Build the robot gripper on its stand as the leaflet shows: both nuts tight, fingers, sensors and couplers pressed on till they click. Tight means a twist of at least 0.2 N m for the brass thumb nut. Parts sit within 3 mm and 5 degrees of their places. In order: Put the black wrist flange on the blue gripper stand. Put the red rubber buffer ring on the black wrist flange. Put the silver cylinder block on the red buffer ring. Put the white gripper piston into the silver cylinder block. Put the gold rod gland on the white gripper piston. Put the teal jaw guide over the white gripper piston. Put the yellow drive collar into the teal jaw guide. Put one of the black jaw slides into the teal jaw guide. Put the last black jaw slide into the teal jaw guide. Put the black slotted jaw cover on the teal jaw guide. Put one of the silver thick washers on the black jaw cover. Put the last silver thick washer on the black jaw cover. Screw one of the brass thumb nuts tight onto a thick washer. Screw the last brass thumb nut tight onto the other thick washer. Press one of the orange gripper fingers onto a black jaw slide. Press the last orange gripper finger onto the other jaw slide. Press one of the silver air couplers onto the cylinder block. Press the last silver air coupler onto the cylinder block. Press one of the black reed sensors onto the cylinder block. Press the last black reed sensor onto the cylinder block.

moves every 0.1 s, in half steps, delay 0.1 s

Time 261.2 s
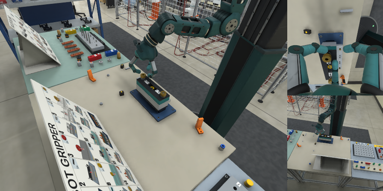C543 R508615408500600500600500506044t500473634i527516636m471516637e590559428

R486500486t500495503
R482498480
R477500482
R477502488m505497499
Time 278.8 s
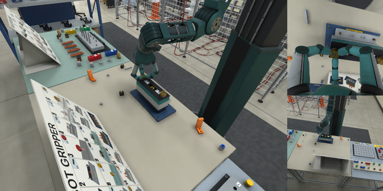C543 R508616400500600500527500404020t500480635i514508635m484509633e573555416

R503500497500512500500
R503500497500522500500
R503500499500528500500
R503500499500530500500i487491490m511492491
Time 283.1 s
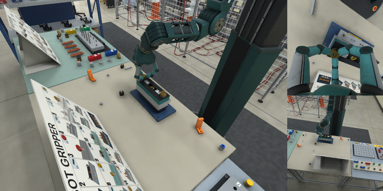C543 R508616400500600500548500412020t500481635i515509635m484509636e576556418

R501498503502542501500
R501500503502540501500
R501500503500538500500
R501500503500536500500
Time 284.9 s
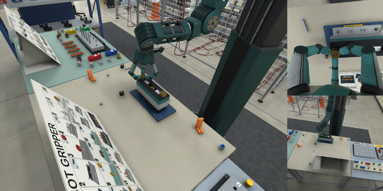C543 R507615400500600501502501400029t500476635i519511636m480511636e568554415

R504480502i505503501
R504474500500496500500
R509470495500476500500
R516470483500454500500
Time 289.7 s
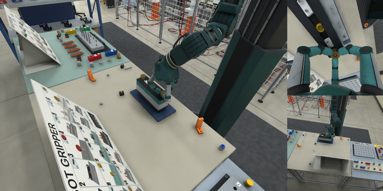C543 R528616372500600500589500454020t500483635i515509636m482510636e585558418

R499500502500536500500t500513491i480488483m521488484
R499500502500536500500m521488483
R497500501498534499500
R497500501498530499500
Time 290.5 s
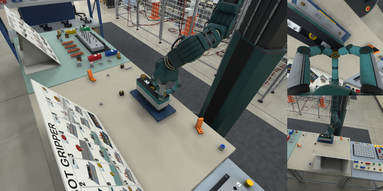C543 R528616372500600500566500425020t500483635i515509636m482510636e581557414

hold
R500500504500500500500
hold
hold
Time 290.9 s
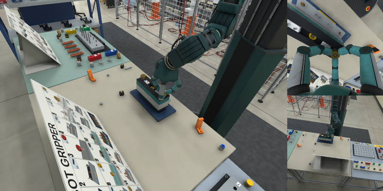C543 R528616372500600501567501426020t500483636i515509636m482510636e582557414

hold
R498500504498504499500t500508495i487492491m514492491
R497500501t500501499i497498499m503498499
R497500501500506500500t500499500i501500500m499500500
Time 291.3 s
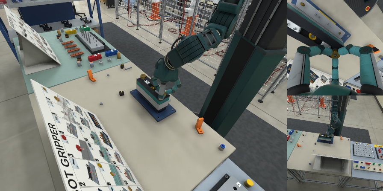C543 R528616372501600500566500425020t500483636i515509636m482510636e581557414

Rt500498500i501501500m499501500
Rt500498500i502501500m498501500
R499498502t500498499i502501499m498501499
R499484502t500498500i502501499m498501500
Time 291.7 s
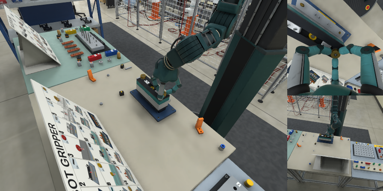C543 R528615371500600501565500424026t500480636i518511637m480511636e581556413

R500468504m499500500
R500452504t500498500i502501500m501500500
R500444504t500498500
R498442504
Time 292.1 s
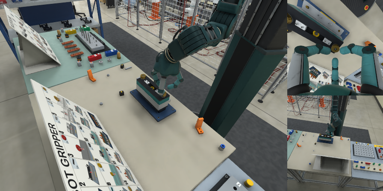C543 R528605371500600500565500424029t500478636i520512636m480512636e581556413

R500448504t500499501
R500470504
hold
hold
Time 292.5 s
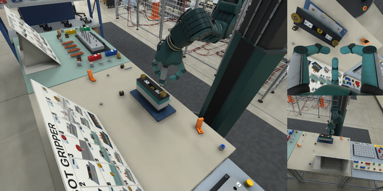C543 R528598371500600500565500424030t500477637i520512636m480511636e580556412

hold
hold
R499500502
R500502500
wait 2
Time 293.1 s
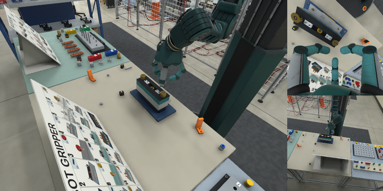C543 R528598371500600501565500424030t500477637i520512636m480511636e580556412

hold
Rt500498502i502501502m498501502
Rt500485511i513507511m487508511
Rt500464517i532518518m468519518
Rt500450513i545526513m455526514
Rt500460505i539523504m460523505
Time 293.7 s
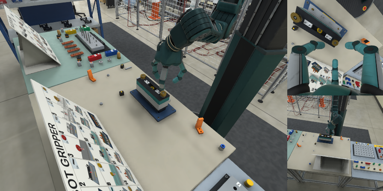C543 R528598371500600501565500424098t500442654i550529654m451529654e580556412

Rt500474498
hold
Rt500495499
hold
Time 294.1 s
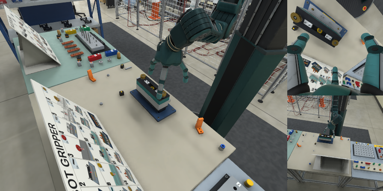C543 R528598371500600501565500424148t500416652i572542652m427542653e580556412

hold
R516500492497492501500t500511500i495497500m505497499
R538500476497484501500t500513500i490494500m510494499
R558502463499476502500t500511500i490494500
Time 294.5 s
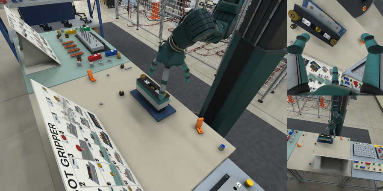C543 R532598368500600500569500428137t500425653i567539653m433539653e582556412

R573502452497468501500t500507500i490494500m509495500
R586504448498464499500t500505500i490494500m510494500
R590512448498464499500t500504500i490494500m511494500
R585534455501466498500t500505500i490494500m510494500
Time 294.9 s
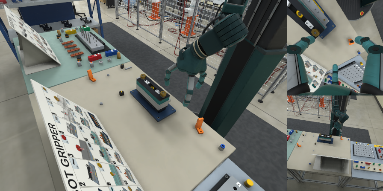C543 R549599357499600499585500447112t500433653i554531653m445532652e588557413

R577556464501470498500t500507500i490494500m510494500
R563572472499476497500t500508500i490494500m510494500
R550580477499482497500t500508500i490494500m510494500
R532568485499488497500t500508500i490494500m510494500
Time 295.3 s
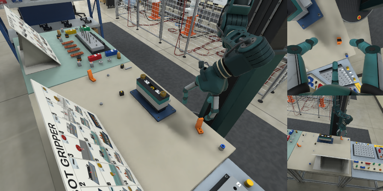C543 R564614349500600500593500465088t500442653i542525653m457525652e591557413

R518548492498492499500t500509500i490494500m510494500
R510530497t500508500i489494500m510494500
R504516500498498499500t500510500i489494500m510494500
Rt500512500i489494500m511494500
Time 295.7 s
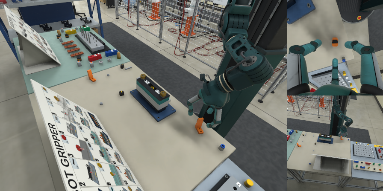C543 R567621347500600500595500468062t500453653i530517653m469518653e592557412

Rt500512500i495497500m505497500
Rt500513500i496498500m505497500
Rt500513500
R500502504t500507498i490494497m510494497
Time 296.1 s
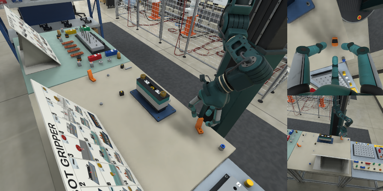C543 R567621347500600499595499468041t500469653i524514653m476514653e592557412

Rt500502500i499499500m501499500
Rt500502500
hold
R498502504
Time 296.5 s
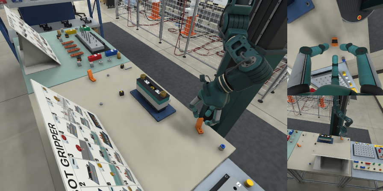C543 R567621347500600500595499468035t500473653i522513653m478513652e592557412

R498516504
R498530504
R500532504
R500526504
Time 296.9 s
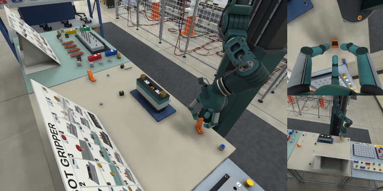C543 R567626348500600500595499468035t500474653i522513653m477513653e591557411

R500516504
hold
hold
hold
R499500502502498501500t500506500i495497500m505497500
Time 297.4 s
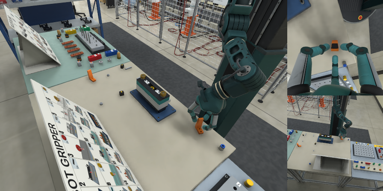C543 R567628348500600499595499468035t500474653i522513653m477513653e591557411

Rt500511500i490494500m510494500
Rt500512500i489494500m511494500
Rt500503499i496498498m504498498
Rt500506496i491495494m506496495
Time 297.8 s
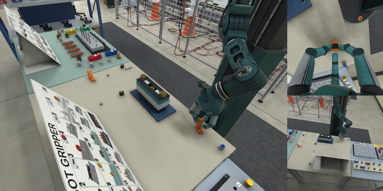C543 R567628348500600500595500469019t500482654i517510654m487508652e591557411

Rt500510493i485491490m510494492
Rt500512493i484491490m511494493
Rt500513494i484491492m508495496
hold
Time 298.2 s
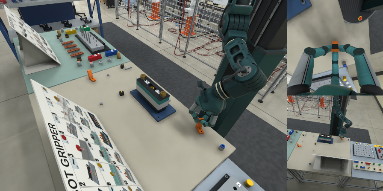C543 R567628348500600500595500469009t500482651i515509652m497502645e591557411

Ri485491492m501499500
hold
R500498504
R500492504
R500482504
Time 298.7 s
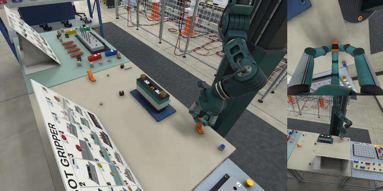C543 R567628348500600500595500469009t500482652i515509652m497502645e591557411

R498470504
R498466504
R500478504
hold
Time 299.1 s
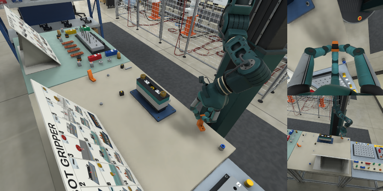C543 R566622348500600500595500469009t500482652i515509652m497502645e592557412

R501500503
Rm501499499
R498498504
R489482511500494500500
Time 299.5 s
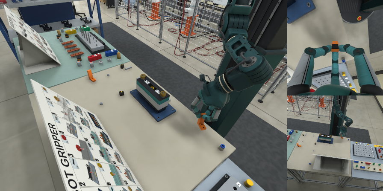C543 R567621348500600500595500469009t500482652i515509652m497501645e592557412

R480460518500488500500
R471438525500482500500
R461422532500476500500
R452416539500474500500t500512495i485490492m502498499
